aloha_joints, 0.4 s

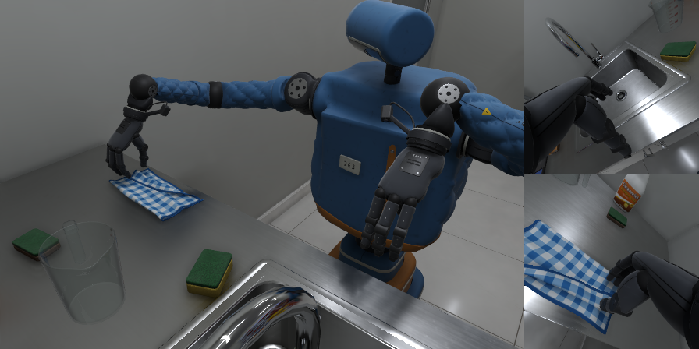R joints 42 77 -14 97 74 -82 14, 508 -530 49, -13 1 -99, 99 -7 -13, 37, tips 17 20 124, 26 74 125, 6 74 125, -15 74 121. L joints 109 47 -68 127 76 -102 75, 472 174 167, 0 0 -100, -100 0 0, 96, tips 17 13 122, 29 -106 123, 6 -107 125, -18 -107 121. Torso joints 274. Camera 994 329 563, -67 -55 -51, -63 78 -1
[1.897, 0.818, -1.195, 2.215, 1.322, -1.774, 1.311, 1.00, 0.017, 0.013, 0.122, 0.029, -0.106, 0.123, 0.006, -0.107, 0.125, -0.018, -0.107, 0.121, 0.734, 1.350, -0.247, 1.694, 1.294, -1.429, 0.237, 0.39, 0.017, 0.020, 0.124, 0.026, 0.074, 0.125, 0.006, 0.074, 0.125, -0.015, 0.074, 0.121, 0.274]

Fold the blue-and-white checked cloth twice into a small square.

[1.897, 0.818, -1.195, 2.215, 1.322, -1.774, 1.311, 1.00, 0.017, 0.013, 0.122, 0.029, -0.106, 0.123, 0.006, -0.107, 0.125, -0.018, -0.107, 0.121, 0.681, 1.378, -0.227, 1.717, 1.305, -1.378, 0.253, 0.39, 0.017, 0.020, 0.124, 0.026, 0.074, 0.125, 0.006, 0.074, 0.125, -0.015, 0.074, 0.121, 0.274]
